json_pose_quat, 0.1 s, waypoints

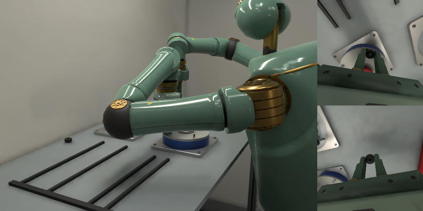R 525 -168 918, 0 0 -100, 0 -100 0, 22. L 438 98 882, 0 0 -100, 74 -67 0, 23. Base. Camera 5 981 1195, 45 -86 -24, -89 -46 0
{"right": {"position": [0.525, -0.168, 0.918], "rotation": [0.000, -1.000, 0.001, -0.001], "gripper": 0.022}, "left": {"position": [0.438, 0.098, 0.882], "rotation": [0.001, -0.914, -0.405, 0.000], "gripper": 0.023}, "base": [0.000, 0.000, 0.000]}

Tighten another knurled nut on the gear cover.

{"right": {"rotation": [-0.001, -1.000, 0.008, 0.001], "gripper": 0.000}, "left": {"position": [0.438, 0.097, 0.881], "rotation": [0.002, -0.920, -0.391, 0.000], "gripper": 0.000}}
